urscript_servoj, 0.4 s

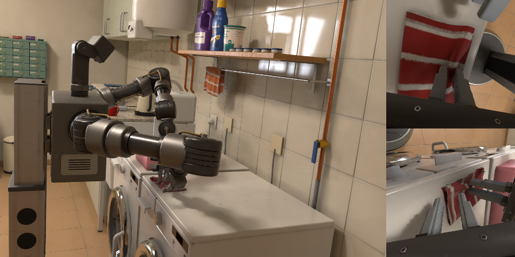R joints 93 52 -101 136 -36 1 162, 379 -107 898, -1 73 -68, -17 67 72, 26. L joints 114 6 -114 119 -47 11 -62, 387 -3 879, -9 -21 -97, -99 -7 11, 13. Torso joints 636. Base. Camera -46 -1429 1375, 35 92 -18, 94 -34 8
servoj([1.6180, 0.9112, -1.7684, 2.3803, -0.6293, 0.0223, 2.8199]) # right
rq_move(196) # right
servoj([1.9840, 0.1008, -1.9847, 2.0734, -0.8217, 0.1978, -1.0748]) # left
rq_move(224) # left
set_torso([0.636])
set_base([0.000, 0.000, 0.0000])

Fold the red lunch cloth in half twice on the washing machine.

servoj([1.9767, 0.1047, -1.9726, 2.0715, -0.8178, 0.2420, -1.0642]) # left
rq_move(190) # left
set_base([0.000, 0.000, -0.0004])
